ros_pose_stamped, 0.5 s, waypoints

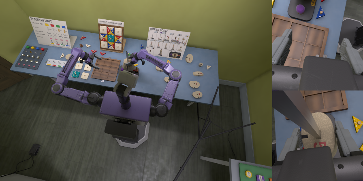R 536 101 208, 0 70 -71, 100 0 0, 63. L 442 348 248, 7 -70 -71, -100 -9 -1, 92. Base. Camera -174 -116 1331, 35 7 -93, 18 -98 -1
right_pose: {position: {x: 0.5365, y: 0.1006, z: 0.2079}, orientation: {x: -0.653, y: -0.655, z: -0.270, w: 0.269}}
right_gripper: {position: 0.0632}
left_pose: {position: {x: 0.4419, y: 0.3484, z: 0.2484}, orientation: {x: 0.681, y: -0.626, z: 0.283, w: 0.255}}
left_gripper: {position: 0.0920}
base: {forward: 0.0000, left: 0.0000, turn_left: 0.000}

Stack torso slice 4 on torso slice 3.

right_pose: {position: {x: 0.5366, y: 0.1009, z: 0.1821}, orientation: {x: -0.654, y: -0.653, z: -0.273, w: 0.268}}
right_gripper: {position: 0.0534}
left_pose: {position: {x: 0.4422, y: 0.3484, z: 0.2483}, orientation: {x: 0.680, y: -0.627, z: 0.282, w: 0.256}}
